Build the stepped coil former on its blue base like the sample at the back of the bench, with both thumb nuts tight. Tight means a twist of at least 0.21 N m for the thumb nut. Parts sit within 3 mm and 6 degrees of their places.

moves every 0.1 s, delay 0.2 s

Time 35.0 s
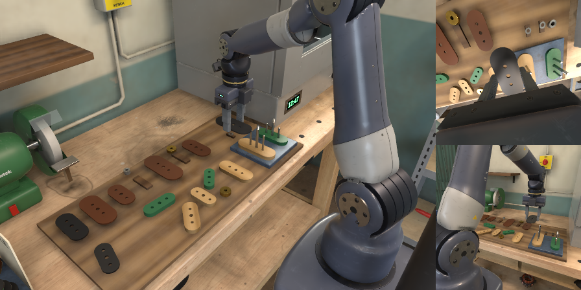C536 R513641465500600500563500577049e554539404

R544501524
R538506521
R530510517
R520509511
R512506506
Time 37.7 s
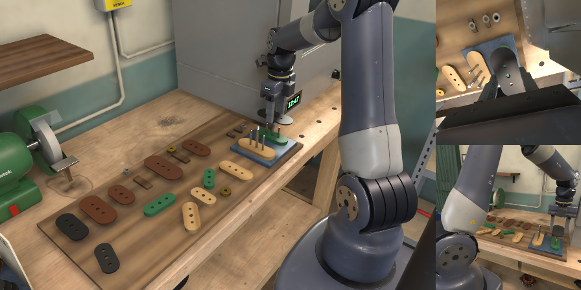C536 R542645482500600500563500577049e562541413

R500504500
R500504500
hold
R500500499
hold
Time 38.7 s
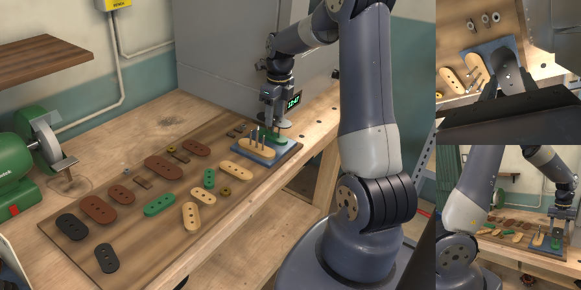C536 R542649482500600500563500577049e562542414

R501521499
R501521499
R500516500
R500510500500500500515
R501505499500500500509
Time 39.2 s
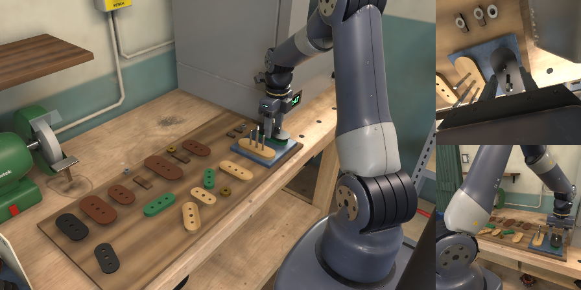C536 R542660482500600500563500577049e560545419

R501501499
hold
hold
hold
R500493500
R499483500
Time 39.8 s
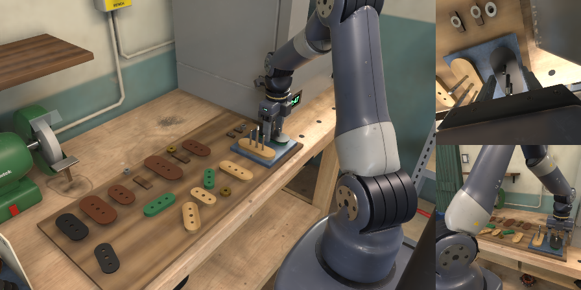C536 R542661482500600500563500577058e560546421

R498470498500499500500
R496460495500498500500
R491457491500495500500
R484461487500493500500
R476475479500489500500
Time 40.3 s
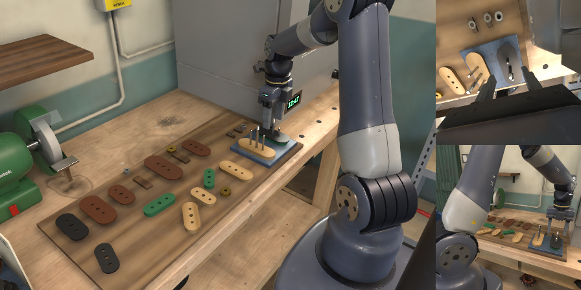C536 R540647481500600500562500579058e561542414

R470489471500485500488
R466497467500482500500
R465499466500481501500
R466502468499481501500
R467505469499481500500
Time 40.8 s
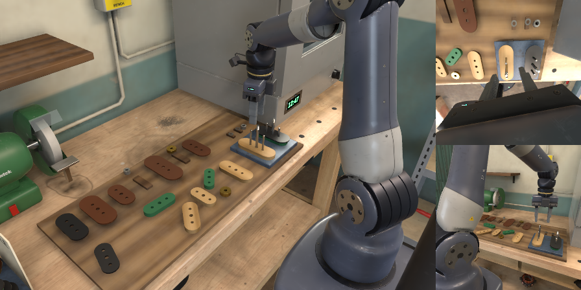C536 R525638466501600501539499592046e559537402

R468508470500481500500
R468510470500480501500
R469511471499481501500
R469512471499481500500
R469511471500480500500
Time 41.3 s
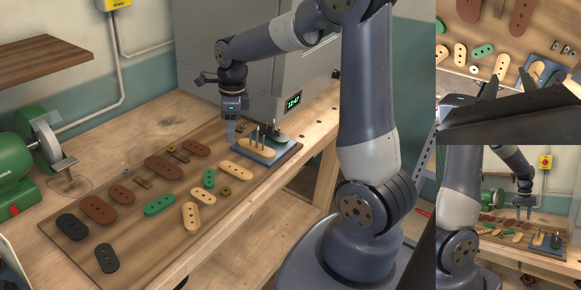C536 R507642450500600500503500600046e554537396

R470510472500481501500
R469511471500481501500
R468511470500481500500
R467511469500481500500
R466512468499481501500
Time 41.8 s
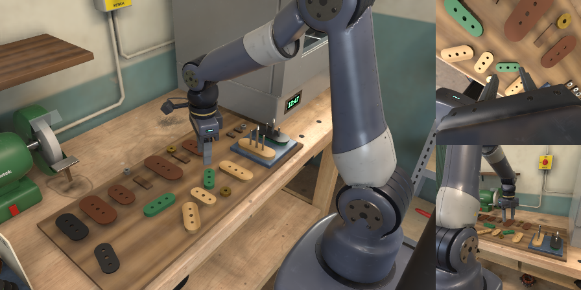C536 R490648434500600501466500594046e546538394

R465512467499481501500
R465513467500481500500
R468512471500484500500
R473512475499488501500
R484513484499493501500
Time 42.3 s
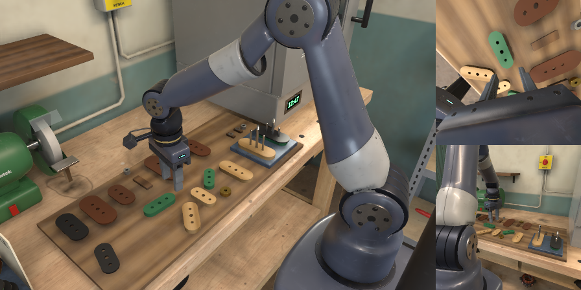C536 R470655416501600501435500576046e533543391

R494512493500497501500
R499506499
R501501500
hold
hold
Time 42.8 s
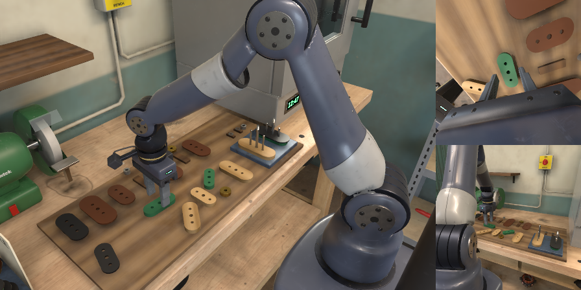C536 R464661410500600500429500570046e525547389

hold
hold
R502499501
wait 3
R501506500
R502513499
R502513499
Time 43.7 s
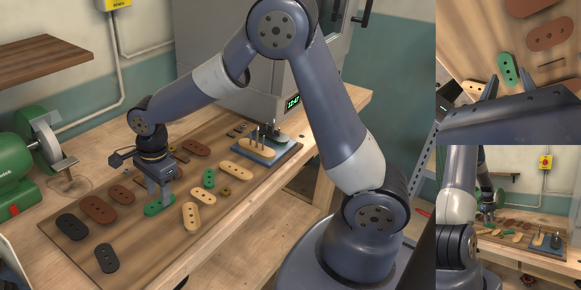C536 R464661410500600500429500570046e526547390

R501508500
R501504501
hold
hold
R501499500500500500460
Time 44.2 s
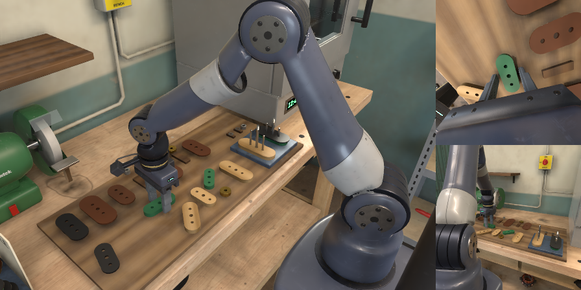C536 R464666410500600500429500570046e523549390

R501499500500500500460
R501499500500500500460
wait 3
R501499500500500500460
hold
hold
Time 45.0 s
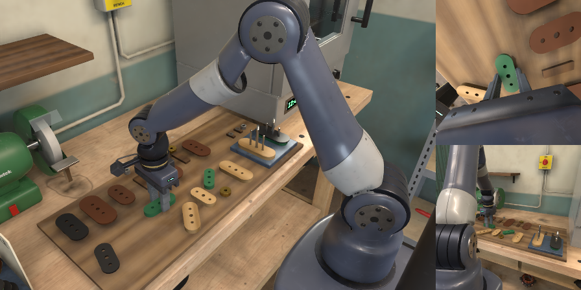C536 R464666410500600500429500570034e523549390

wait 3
R501493501
R503486503500501500500
R510482509500505500500
R519481516500508500500
R529482525500513500500
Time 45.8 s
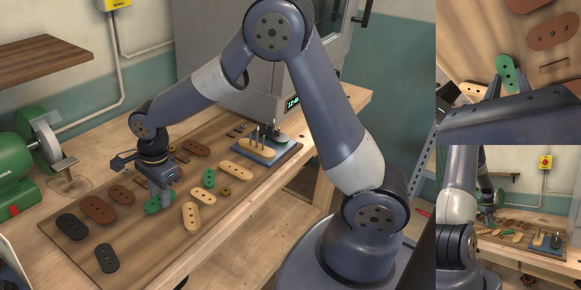C536 R465662411500600500430500571033e525548390

R536484531500517500500
R537485533500518500500
R536485532500519500500
R534485530500519500500
R533485530500519499500
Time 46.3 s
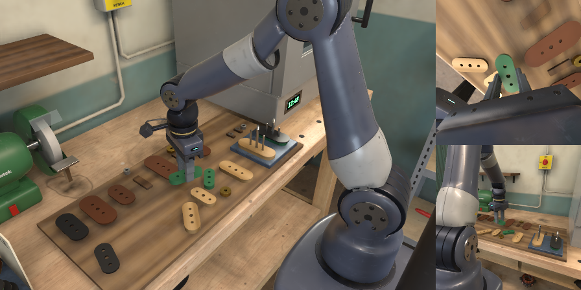C536 R482653426500600500452500588033e538541393

R533487529500518499500
R534487529501518499500
R534487528501519500500
R532487527500519500500
R530488527500518500500
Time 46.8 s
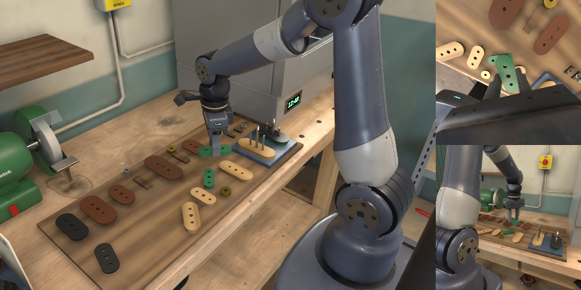C536 R500646442500600500486500599033e549538395

R530488529500519499500
R532488529500519499500
R532490529500519500500
R533493530501519500500
R533498529501518499500
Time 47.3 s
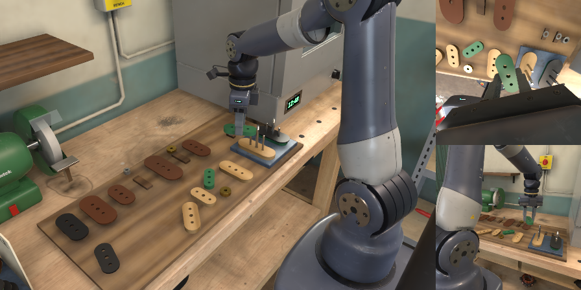C536 R517639458500600499522501598033e557536398

R534501530500518499500
R534503530500518500500
R531505528500516500500
R527506524500513500500
R519505517501508499500
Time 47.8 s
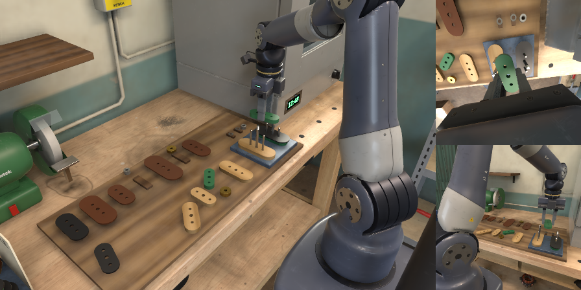C536 R535639474500600499554501584033e561538405

R512504510501504499500
R505504504500502500500
R501503502
R500502500
R500502500
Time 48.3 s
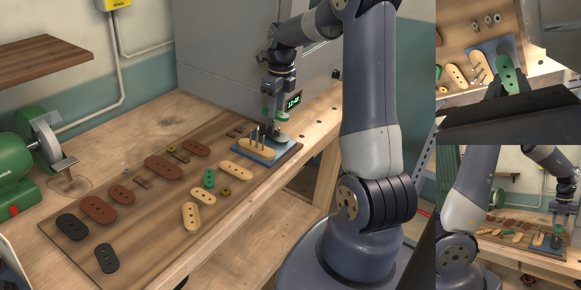C536 R542642481500600499563501577033e563540411

hold
hold
R500499499
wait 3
R500500499
hold
hold
R500499499
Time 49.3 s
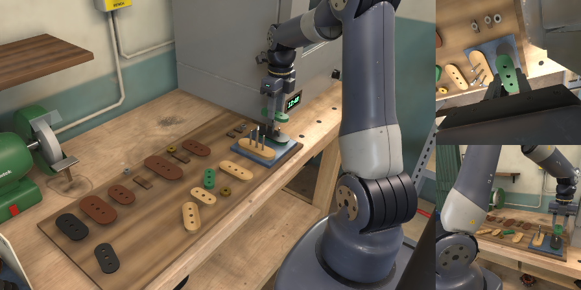C536 R542643481500600499563500577033e563541412

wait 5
R501501500501501500500
R501502500
R500503501
R500504501
R500505501
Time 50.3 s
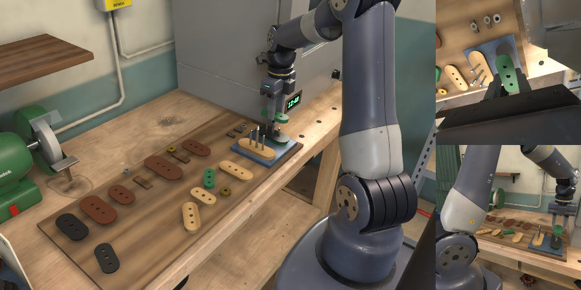C536 R542644481500600500564500577033e563541412

R501505500
hold
hold
hold
R500504500
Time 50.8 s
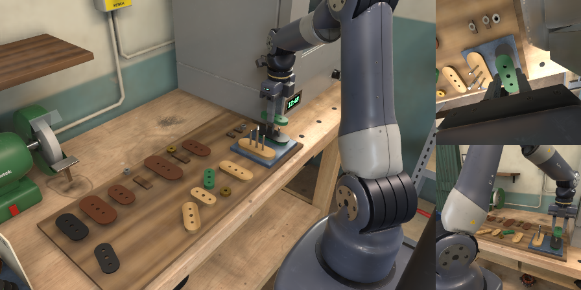C536 R542646482500600500564500577033e562541413

R500509501
R500514501
R500516500
R501519500
R501520500
R501515500
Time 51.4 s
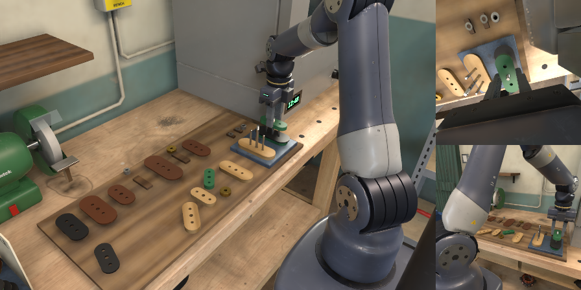C536 R542651482500600500564500577033e561543416

R501510500500500500514
R501505500500500500510
hold
hold
hold
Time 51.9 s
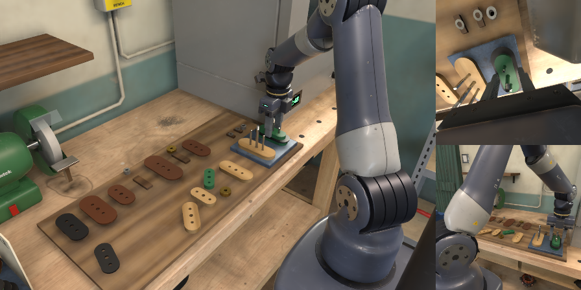C536 R542659482500600500564500577043e560545420

hold
R500493500
R499484499500500500513
R497472497
R495462496
R489460491
R482466485
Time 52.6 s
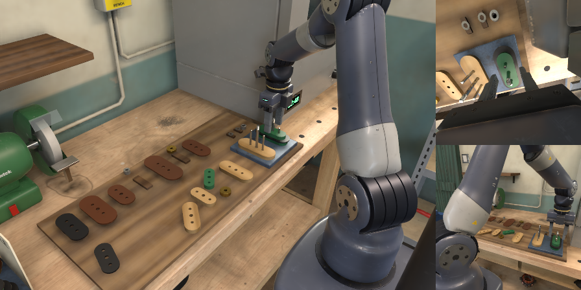C536 R541652482500600500564500577054e561543416

R472479479
R464492474
R459498470
R458499469
R458502469
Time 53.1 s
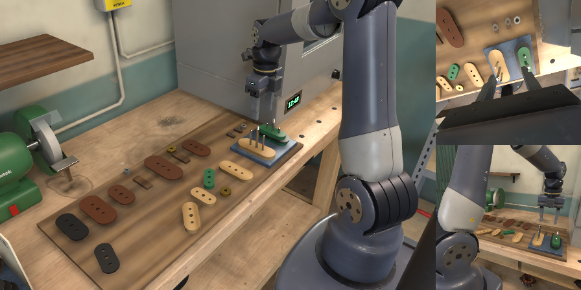C536 R529638472500600500564500577056e560538405

R457506469
R457507469
R456508469
R457509469
R457510468
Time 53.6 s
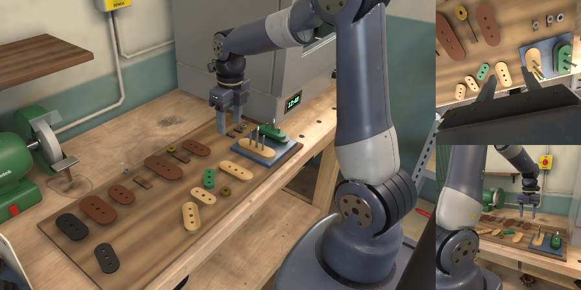C536 R505639456501600500564499577056e552538399

R456509468
R456508469
R458508469
R458508468
R457507468
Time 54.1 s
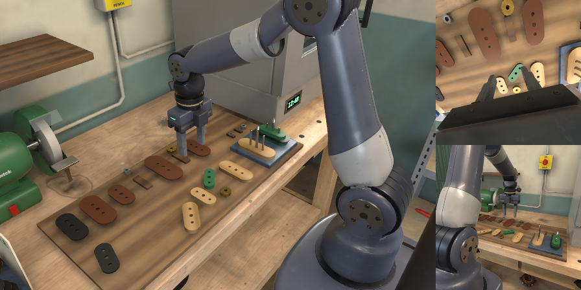C536 R481645438501600500564499577056e540541397

R457507469
R457507469
R458508469
R458509469
R457509469
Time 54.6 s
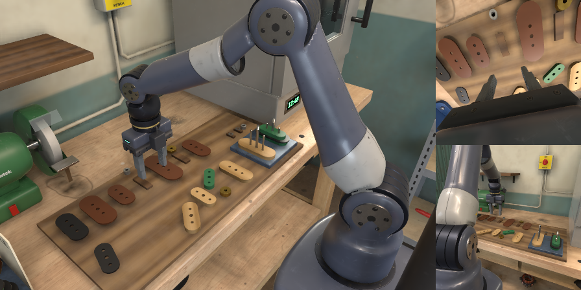C536 R458649421501600500564499577056e525548393

R457508469
R458508469
R459509469500499501500
R461509470
R466509474
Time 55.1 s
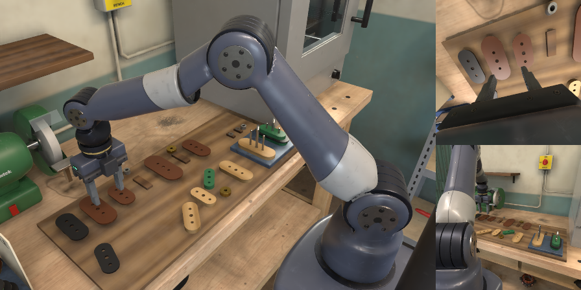C536 R434654404501600500564499577056e509560387

R473509481
R485509489
R494509496
R499505499
hold
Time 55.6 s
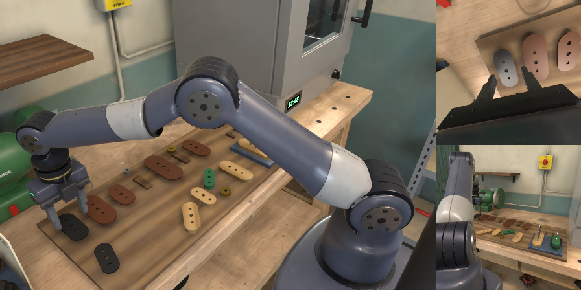C536 R417660392500600500563499577056e497574382

hold
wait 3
R502498501
R502498502
hold
hold
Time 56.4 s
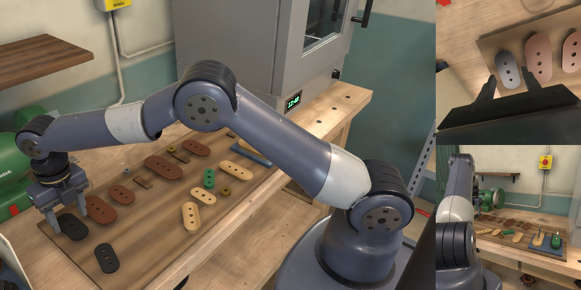C536 R417661391500600500563500577056e497575382

hold
R502506499
R502512498500501500500
R502512499
R502508500
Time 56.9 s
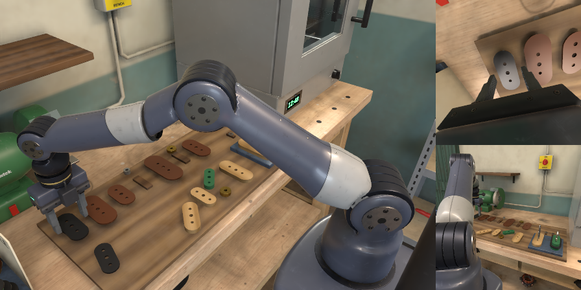C536 R417663391500600500564500577056e497575382

hold
hold
R501499500500500500460
R501499500500500500460
R501499500500500500460
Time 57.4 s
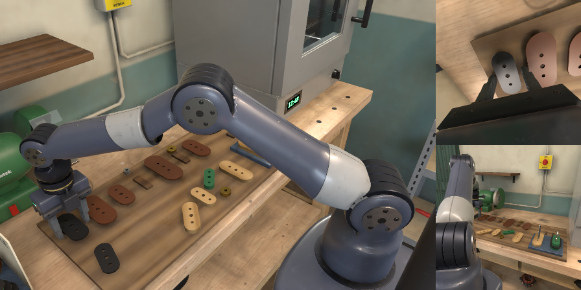C536 R417666391500600500564500577056e496576382

R501499500500500500460
R502499500500500500490
R502499500500500500490
R501499500500500500490
hold
hold
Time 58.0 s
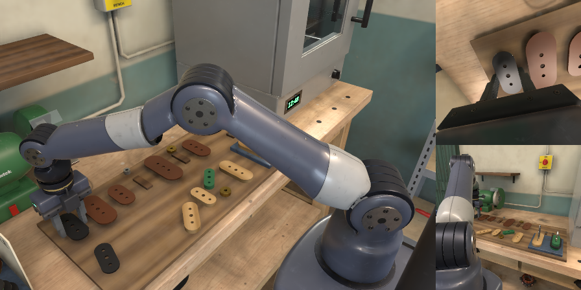C536 R417666391500600500564499577043e496576382

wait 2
R502493501
R503486503
R510482507
R520483512
R532485521
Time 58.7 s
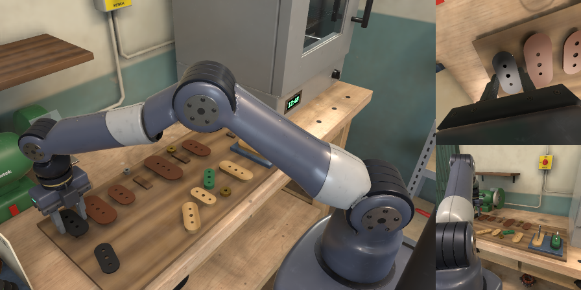C536 R418662392500600500564499577043e496575382

R540488527
R544490531
R544491531
R544491532
R545490533500500500500
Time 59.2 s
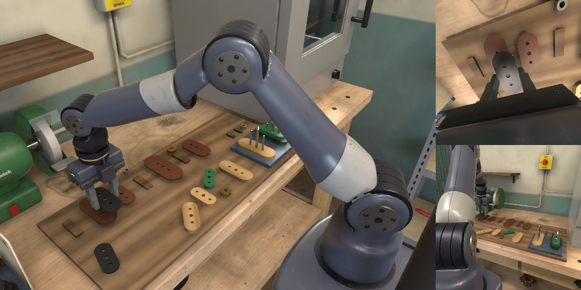C536 R436656405500600500564500577043e509560387

R546490533
R546489532
R546489531
R545489530
R544489530
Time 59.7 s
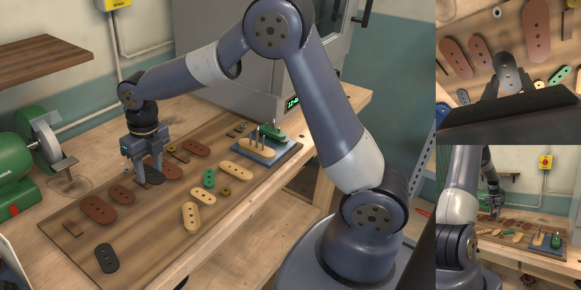C536 R460651423500600500564500577043e525548394

R543489530
R543490531
R544491532
R544491531
R543490530
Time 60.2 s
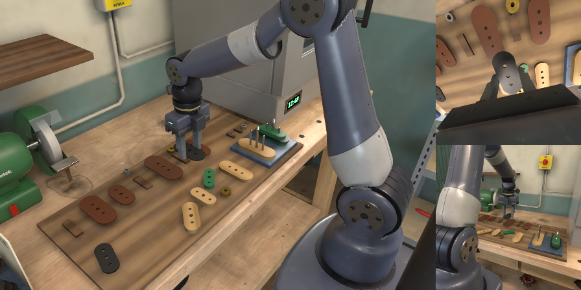C536 R484646440500600500564500577043e540541397

R543490530
R545491531
R544492531
R543492531
R543493531
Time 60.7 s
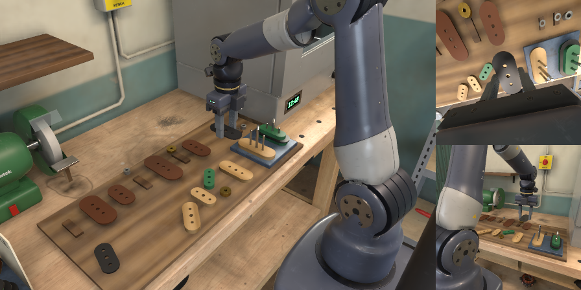C536 R508641457500600500564501577043e552538400

R543495530
R544498530
R543502530
R536508526
R527513520
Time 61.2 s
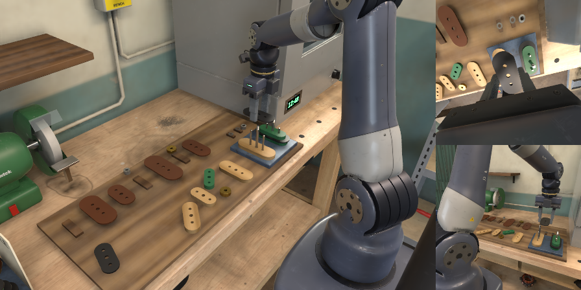C536 R532639473500600500564500577043e560538405

R517512513
R510508507
R505505502
R501504500
R499503500
